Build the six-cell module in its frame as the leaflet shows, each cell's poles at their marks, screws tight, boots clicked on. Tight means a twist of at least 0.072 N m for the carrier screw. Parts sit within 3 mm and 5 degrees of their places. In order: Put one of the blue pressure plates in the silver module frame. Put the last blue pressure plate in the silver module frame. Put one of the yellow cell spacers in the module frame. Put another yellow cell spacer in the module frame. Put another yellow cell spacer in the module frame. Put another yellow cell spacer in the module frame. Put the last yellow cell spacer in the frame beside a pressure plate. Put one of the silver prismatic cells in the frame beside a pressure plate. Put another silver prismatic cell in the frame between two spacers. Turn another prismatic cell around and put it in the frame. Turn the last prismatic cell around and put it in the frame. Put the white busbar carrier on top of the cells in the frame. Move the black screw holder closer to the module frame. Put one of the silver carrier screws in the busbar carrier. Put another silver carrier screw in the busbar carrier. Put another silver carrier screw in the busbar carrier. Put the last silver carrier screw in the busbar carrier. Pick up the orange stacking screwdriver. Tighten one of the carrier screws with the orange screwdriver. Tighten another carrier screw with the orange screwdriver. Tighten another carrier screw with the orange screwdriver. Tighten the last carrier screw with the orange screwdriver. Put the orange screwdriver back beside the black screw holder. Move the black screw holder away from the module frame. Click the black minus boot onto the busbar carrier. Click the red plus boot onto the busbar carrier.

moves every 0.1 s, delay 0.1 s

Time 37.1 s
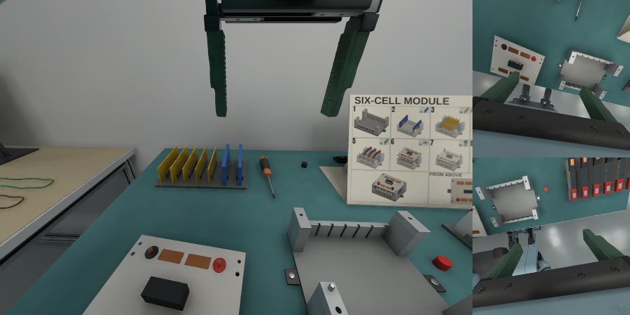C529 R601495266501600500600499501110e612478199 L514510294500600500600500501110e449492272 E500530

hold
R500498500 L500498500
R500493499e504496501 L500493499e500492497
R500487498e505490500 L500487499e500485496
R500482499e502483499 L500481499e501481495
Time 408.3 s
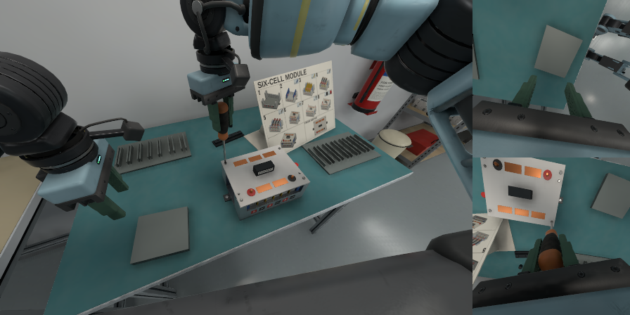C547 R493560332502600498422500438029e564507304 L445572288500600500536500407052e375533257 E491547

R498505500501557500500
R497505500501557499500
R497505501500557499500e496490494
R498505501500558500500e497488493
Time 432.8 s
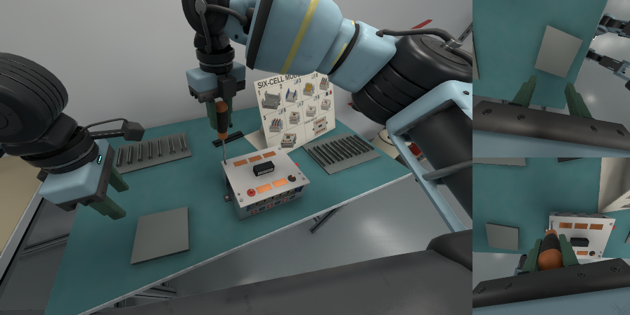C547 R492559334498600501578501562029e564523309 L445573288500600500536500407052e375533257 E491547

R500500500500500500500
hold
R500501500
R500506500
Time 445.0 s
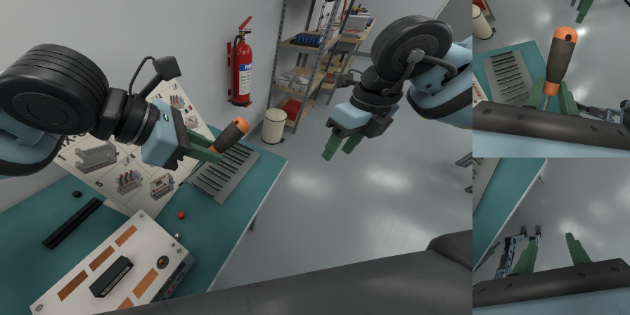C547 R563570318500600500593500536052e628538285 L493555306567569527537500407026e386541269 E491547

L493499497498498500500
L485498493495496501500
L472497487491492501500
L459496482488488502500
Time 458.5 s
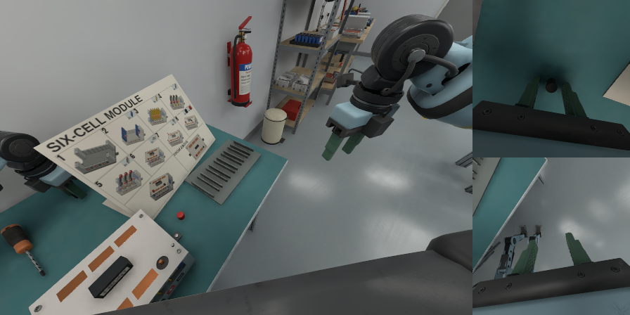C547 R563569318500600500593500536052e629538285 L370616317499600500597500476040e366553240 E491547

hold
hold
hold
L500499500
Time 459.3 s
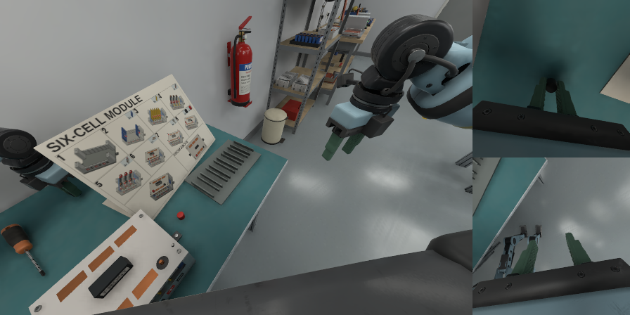C547 R563569318500600500593500536052e629538285 L370612317499600500597500476019e366553240 E491547

L499469488500505499500
L499463483500507499500
L499462481499508500500
L499463483499508500500
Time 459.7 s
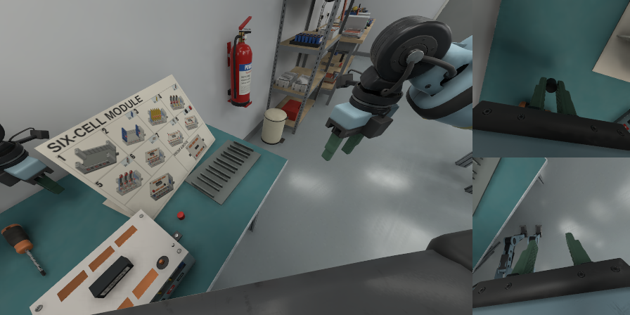C547 R563570318500600500593500536052e629538285 L370598311500600501594500467019e363548234 E491547

L499473488499506499500
L499483492500504500500
L500493497500502500500
hold
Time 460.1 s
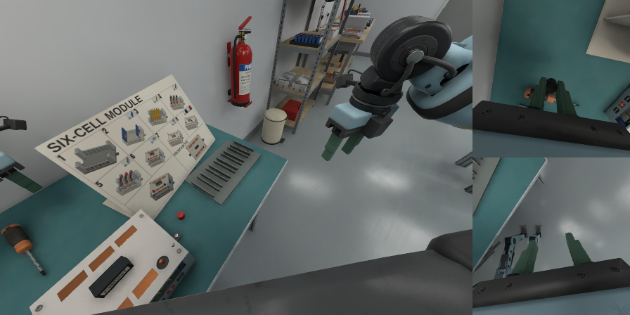C547 R563570318500600500593500536052e629538285 L369588306500600500591500459019e362544230 E491547

L500500500
hold
L500499500
L500495500
L500491500
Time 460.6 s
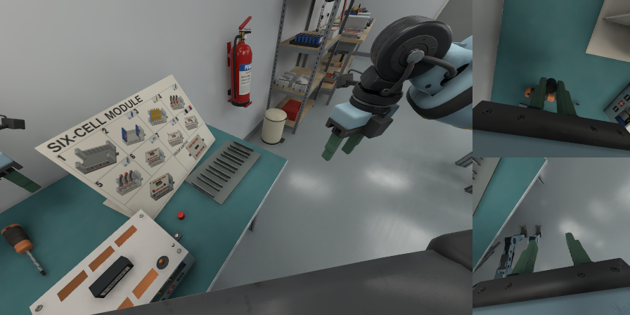C547 R563570318500600500593500536052e629538285 L369587306500600500591500460019e362544230 E491547

L500489500
L500490500
L500494501
hold
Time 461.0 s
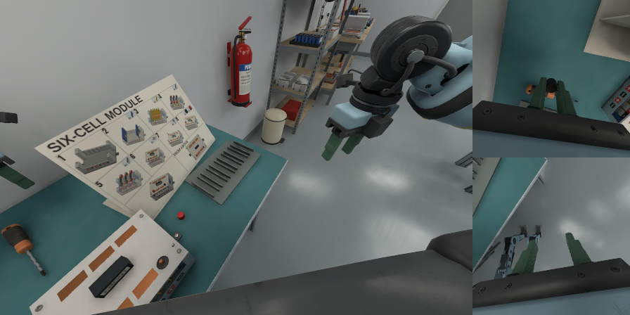C547 R563570318500600500593500536052e629538285 L369583306500600500591500460019e362543230 E491547

L500500500
hold
B499500501
B497500509
B492499523
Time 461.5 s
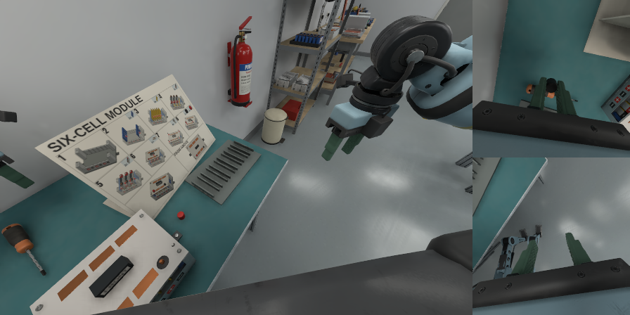C547 R563570318500600500593500536052e629538285 L369583306500600500591500460019e362543231 E491547

B486498539
B481497552
B477497561
B476497566
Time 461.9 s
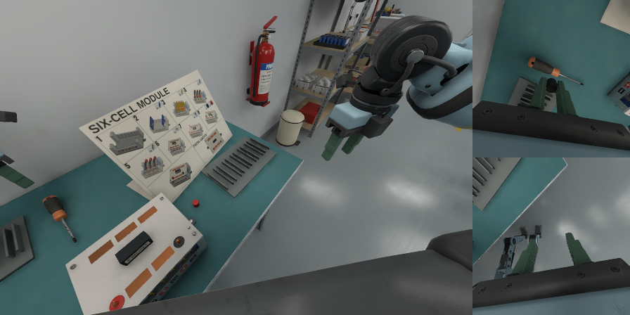C547 R563570318500600500593500536052e630538283 L369583306500600500591500460019e363543235 E491547

B476496567
B477496564
B480497555
B485498544
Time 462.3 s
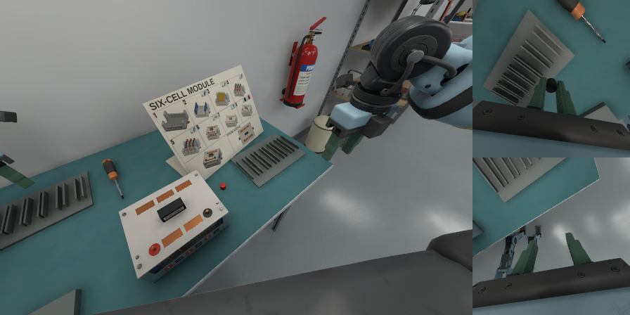C547 R563570318500600500593500536052e630538284 L369583306500600500591500460019e362543235 E491547

B490499530
B495499514
hold
L500500501
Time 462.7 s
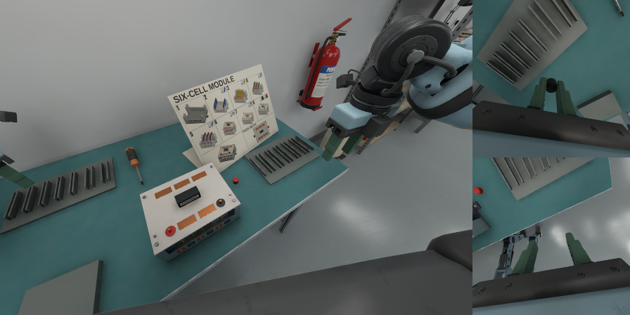C546 R563570318500600500593500536052e629538285 L369583306500600500591500459019e362543230 E491547

hold
hold
hold
hold
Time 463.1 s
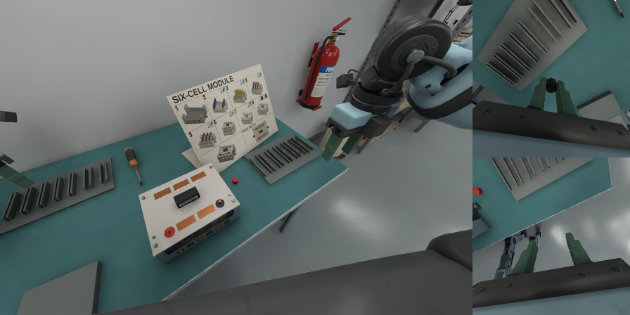C547 R563570318500600500593500536052e629538285 L369583306500600500591500460019e362543230 E491547

hold
hold
E514502
E541504
E571506
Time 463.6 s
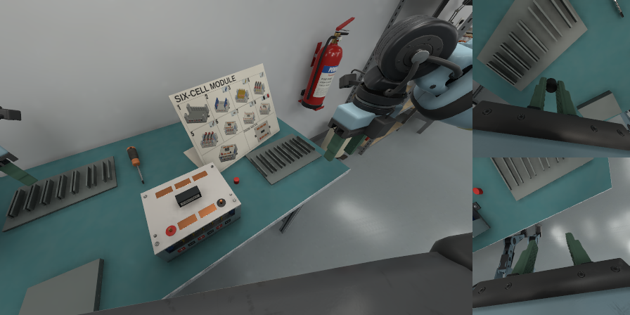C547 R566570316500600500594500533052e630538281 L371582310500600500590500457019e362543235 E493547

E587508
E581507
E556505
hold
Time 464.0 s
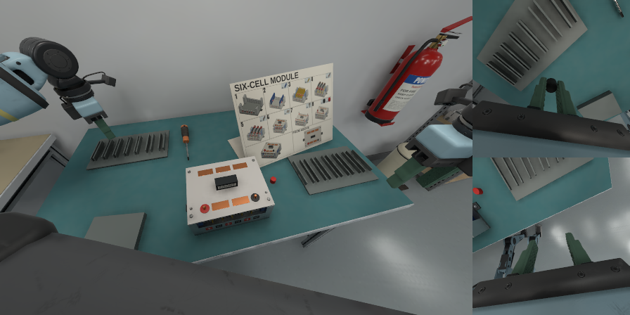C549 R591569291500600500600500499052e640537236 L406582350500600500570500429019e372543282 E513549

hold
hold
hold
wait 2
L506500497500498500500
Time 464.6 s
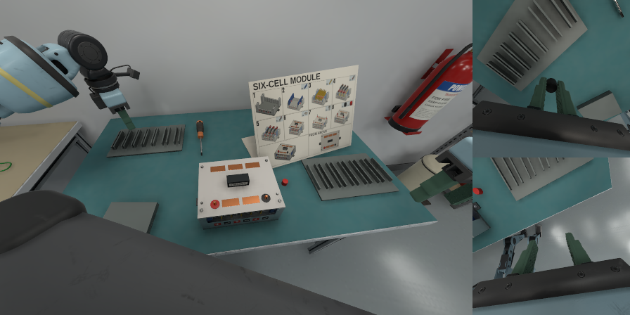C549 R595569285500600500600500493052e640537227 L414582356500600500566500425019e375542291 E516549

L514500493500496500500
L526500486500494500500
L537499480500491500500
L547499475500488500500
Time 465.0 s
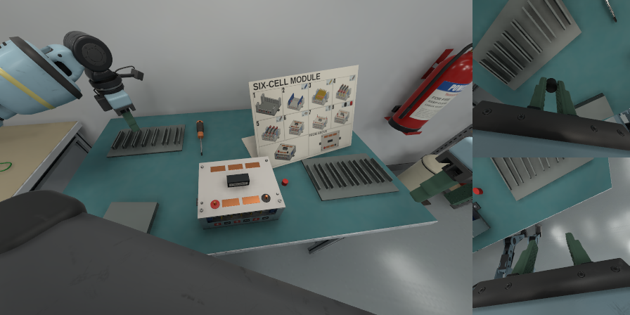C549 R595569285500600500600500493052e640537227 L420582353500600500570500429019e376543291 E516549

L553499472499486500500
L555500471499486500500e517499517
L556500470500485499500e519498518
L556500470500485499500e524499521
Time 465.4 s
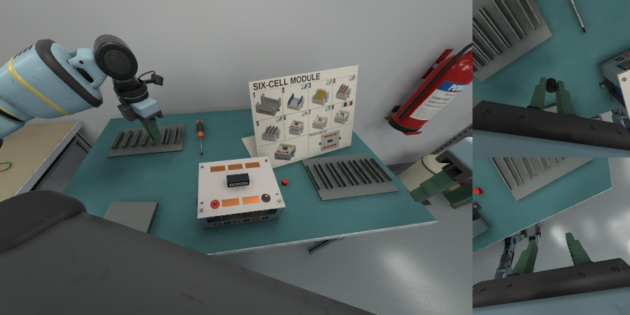C549 R595569285500600500600500493052e640537227 L445582340499600500584501446019e384543299 E516549

L555500470499485500500e530500524
L555499470499485500500e536499525
L555499471500486500500e539499524
L556499471500486499500e544499523
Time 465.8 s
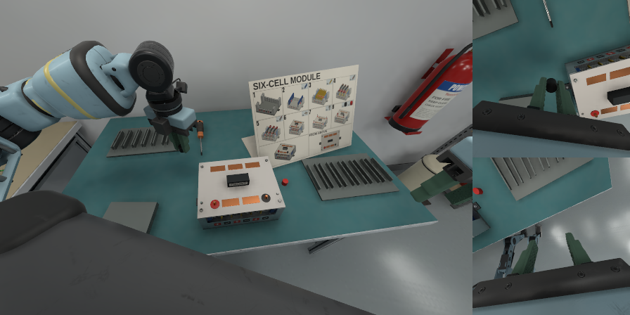C549 R595569285500600500600500493052e640537227 L467581328499600500593500464019e394543307 E516549

L555499471500485499500e548498521
L555500470500485500500e552497519
L555500470500485500500e556497515
L556499471500485499500e557496511
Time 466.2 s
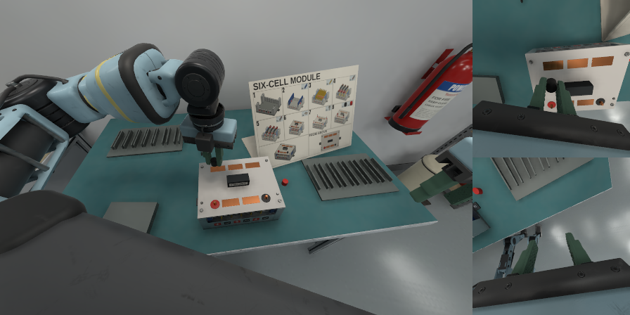C549 R595569285500600500600500493052e640537227 L491581315499600500599501485019e416542317 E516549

L554500471500486499500
L547500475500487500500
L539500480500489500500
L525506486500493499500
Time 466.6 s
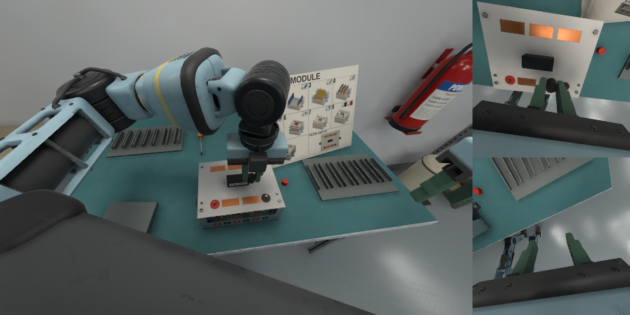C549 R595569285500600500600500493052e640537227 L514581303499600500600501506019e440540320 E516549

L514512492500497499500
L506515497
L501514499500499500500
L500508500
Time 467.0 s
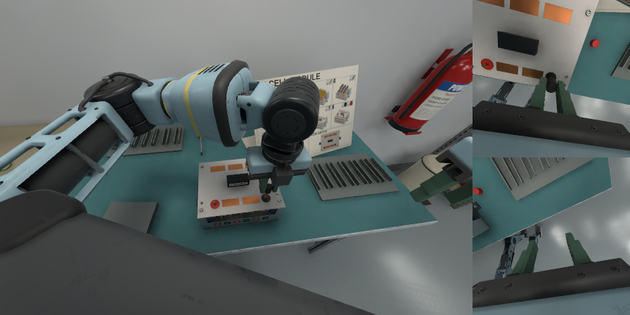C549 R595569285500600500600500493052e640537227 L522585298500600499599500513019e449542320 E516549

hold
hold
L500502498
L500503497
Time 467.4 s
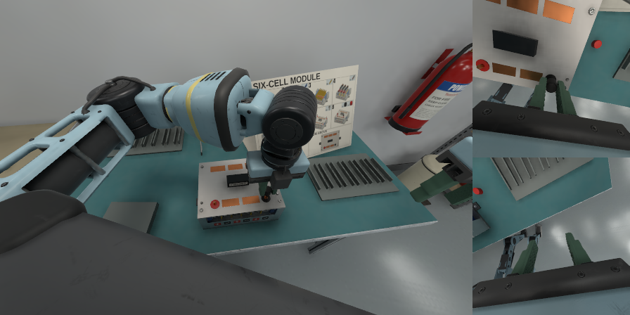C549 R595569285500600500600500493052e640537227 L522588298500600500599500514019e449544320 E516549

L500503497
L500503498
L500505499
L500507500
